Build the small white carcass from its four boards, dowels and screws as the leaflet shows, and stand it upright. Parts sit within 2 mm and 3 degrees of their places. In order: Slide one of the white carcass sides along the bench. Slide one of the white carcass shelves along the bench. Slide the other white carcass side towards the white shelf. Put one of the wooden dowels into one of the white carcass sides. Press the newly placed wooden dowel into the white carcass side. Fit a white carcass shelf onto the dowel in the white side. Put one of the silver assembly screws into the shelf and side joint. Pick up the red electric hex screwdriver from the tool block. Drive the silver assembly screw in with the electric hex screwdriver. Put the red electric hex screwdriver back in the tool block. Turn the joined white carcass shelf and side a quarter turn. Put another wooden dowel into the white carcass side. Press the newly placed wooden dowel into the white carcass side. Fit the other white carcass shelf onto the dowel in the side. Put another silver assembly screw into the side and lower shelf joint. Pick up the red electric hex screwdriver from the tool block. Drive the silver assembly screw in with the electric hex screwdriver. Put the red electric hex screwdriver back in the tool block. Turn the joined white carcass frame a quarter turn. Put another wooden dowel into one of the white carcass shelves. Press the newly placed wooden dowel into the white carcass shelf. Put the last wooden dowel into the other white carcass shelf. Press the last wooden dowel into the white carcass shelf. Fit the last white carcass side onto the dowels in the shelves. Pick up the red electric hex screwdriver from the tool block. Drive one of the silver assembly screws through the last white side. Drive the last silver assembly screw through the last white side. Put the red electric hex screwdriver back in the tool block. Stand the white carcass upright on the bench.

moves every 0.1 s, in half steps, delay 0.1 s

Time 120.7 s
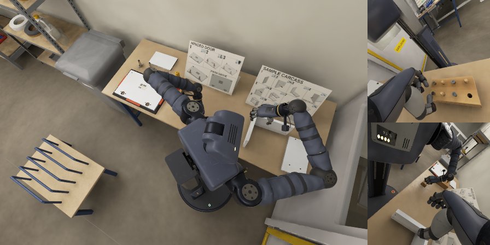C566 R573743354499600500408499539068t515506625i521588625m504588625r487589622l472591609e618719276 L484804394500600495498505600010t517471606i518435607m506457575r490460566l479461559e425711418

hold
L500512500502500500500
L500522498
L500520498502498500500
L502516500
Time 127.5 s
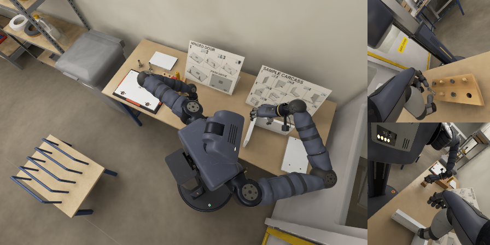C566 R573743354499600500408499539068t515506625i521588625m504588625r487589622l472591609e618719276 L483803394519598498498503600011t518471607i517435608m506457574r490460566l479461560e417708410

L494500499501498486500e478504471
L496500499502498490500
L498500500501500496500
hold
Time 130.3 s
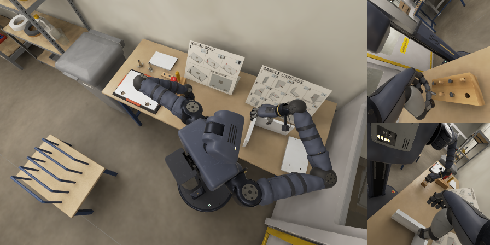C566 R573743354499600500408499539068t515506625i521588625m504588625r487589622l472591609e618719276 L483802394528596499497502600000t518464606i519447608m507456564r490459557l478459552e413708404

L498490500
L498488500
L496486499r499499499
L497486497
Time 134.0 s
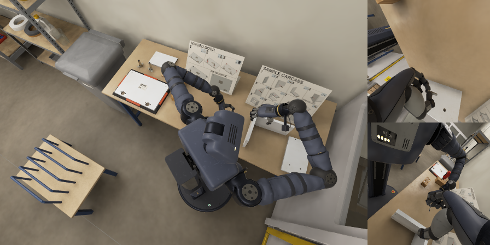C566 R573743355500600500408499539068t515506625i521588625m504588625r487589622l472591609e618719276 L549793391591535480540430559000t518464606i519447608m507455563r490457556l478458551e449719434

L539510498514520474500
L539508500514518472500
L537508500514518474500e535508510
L535510498516518475500e535512508
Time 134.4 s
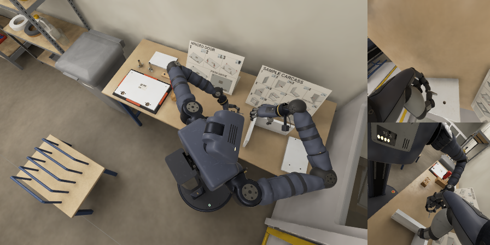C566 R573743354499600500408499539068t515506625i521588625m504588625r487589622l472591609e618719276 L558794391593519469532417545000t518464606i519447608m507455563r490457556l478458551e457722436

L538508496513516478500
L539506492510512484500
L535502489
L527500488
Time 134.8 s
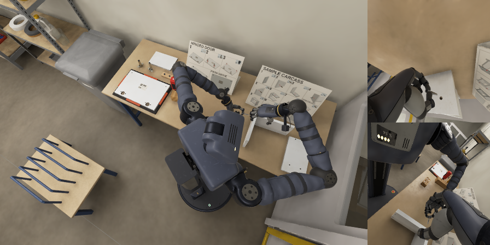C566 R573743354499600500408499539068t515506625i521588625m504588625r487589622l472591609e618719276 L566795390591508459523408533000t518464606i519447608m507455563r490457556l478458551e465726438

L516500491500500500500
hold
hold
hold
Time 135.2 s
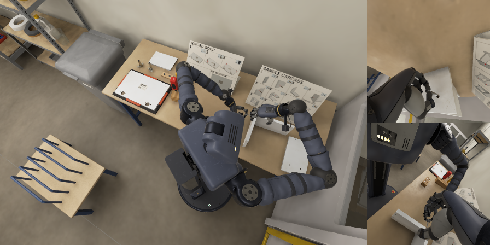C566 R573743354499600500408499539068t515506625i521588625m504588625r487589622l472591609e618719276 L570795388591507458522408532000t518464606i519447608m507455563r490457556l478458551e469727438

hold
L504500499498508498500
L509500498499516496500
L505502497499512496500
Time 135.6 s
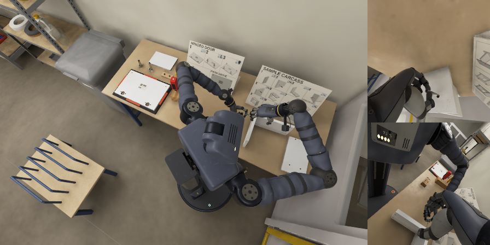C566 R573743354499600500408499539068t515506625i521588625m504588625r487589622l472591609e618719276 L571795388590506456522408532000t518464606i519447608m507455563r490457556l478458551e469727438

L502500498
hold
hold
hold
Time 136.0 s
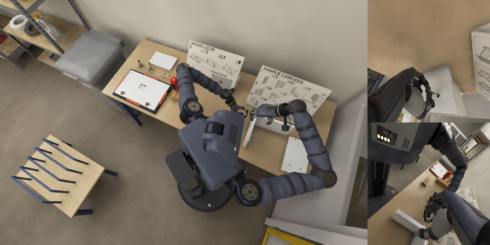C566 R573743355499600500408499539068t515506625i521588625m504588625r487589622l472591609e618719276 L571795387587504452522408531000t518464606i519447608m507455563r490457556l478458551e469729438

hold
L502498500498502500500
L504498499498506500500
L505500497
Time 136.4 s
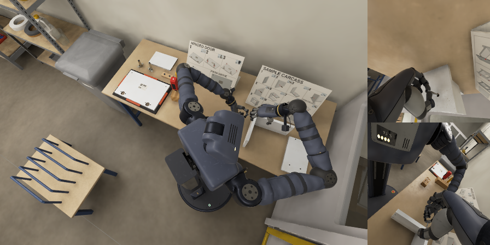C566 R573743354499600500408499539068t515506625i521588625m504588625r487589622l472591609e618719276 L572795387587504451522408532000t518464606i519447608m507455563r490457556l478458551e469730438

L505500495
L507500495
L507500497
L507500497
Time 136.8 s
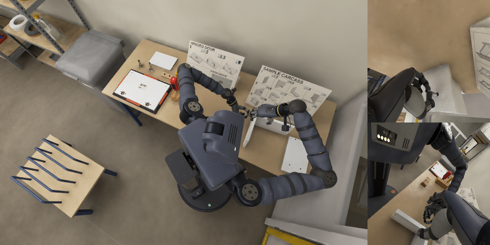C566 R573743354499600500408499539068t515506625i521588625m504588625r487589622l472591609e618719276 L573795386586504449523408532000t518464606i519447608m507455563r490457556l478458551e471730438

L509500496
L509500496
L509498496
L510498494
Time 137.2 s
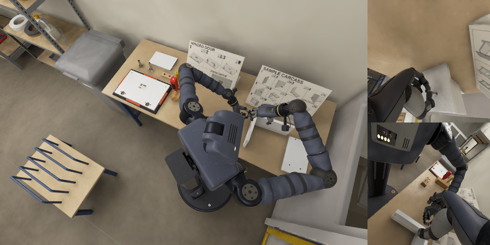C566 R573743355499600500408499539068t515506625i521588625m504588625r487589622l472591609e618719276 L575795386586504449523408532000t518464606i519447608m507455563r490457556l478458551e473731438

L510500494
L507500497
L505500497
hold
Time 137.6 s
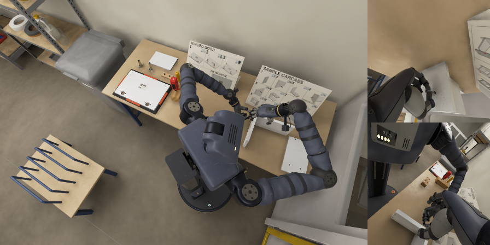C566 R573743354499600500408499539068t515506625i521588625m504588625r487589622l472591609e618719276 L576795385586504449523408532000t518464606i519447608m507455563r490457556l478458551e475731438

hold
hold
Lt501498499i500503498
Lt500499500i500501500
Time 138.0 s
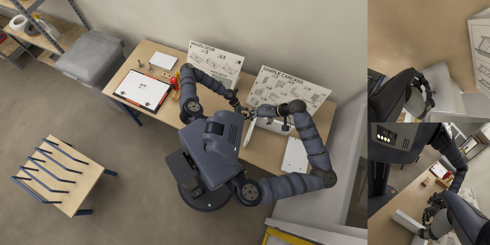C566 R573743354499600500408499539068t515506625i521588625m504588625r487589622l472591609e618719276 L577795385586504449523408532000t518464606i519447608m507455563r490457556l478458551e475731438

Lt500502500i500498500
Lt500503500i500497500
Lt500504501i500496499
Lt500507501i499490500m500501503r500501502l500501501
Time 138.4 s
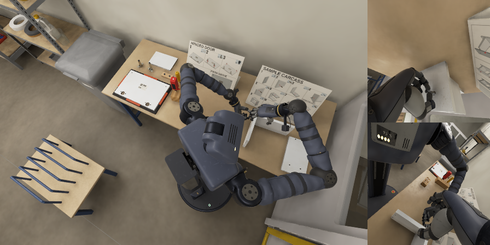C566 R573743354499600500408499539068t515506625i521588625m504588625r487589622l472591609e618719276 L577795385586504449523408532002t518467606i519445608m507455563r490457556l478458551e475731438

Lt500506500i499490500m500500506r500500504l500500503
Lt500503499i499493500m500500506r500501503l500501503
Lt499500499i499497500m500500506r500503504l501502506
Lt499500500m500501505r500503504
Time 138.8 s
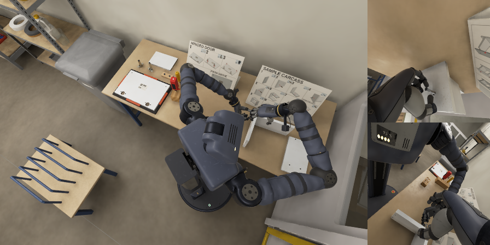C566 R573743354499600500408499539068t515506625i521588625m504588625r487589622l472591609e618719276 L577795385586504449523408532012t518472606i518434607m507456569r490458560l478459554e475731438

Ll500500503
Lm500500502r500500502l500500502
Lr500500502
hold
Lr500500502l501500501
L498500502r500499501
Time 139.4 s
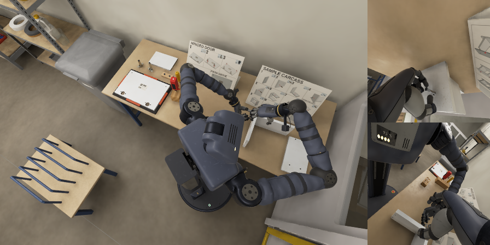C566 R573743354499600500408499539068t515506625i521588625m504588625r487589622l472591609e618719276 L577795385586504449523408532012t517472606i517434607m507456574r490461565l478461559e475731438

L490500506r500499501
L482500508
L480498508
L477498511
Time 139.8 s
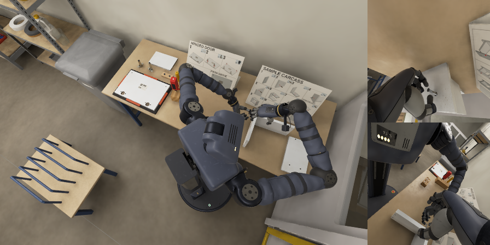C566 R573743354499600500408499539068t515506625i521588625m504588625r487589622l472591609e618719276 L574795386586504449523408532012t517472606i517434607m507456574r490460566l479461560e473731438

L470500514
L475500511
L487500505
hold
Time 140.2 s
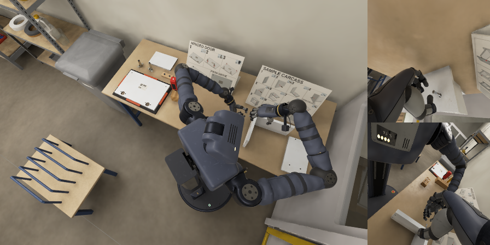C566 R573743354499600500408499539068t515506625i521588625m504588625r487589622l472591609e618719276 L569795388586504450523408532012t517472606i517434607m507456574r490460566l479461560e467730438

hold
hold
Lt500501501i500499502m499500501
Lt501506509i499491511m499499512r500501505l500501501
Lt501521517i500476517m498491532r499499525l501503513
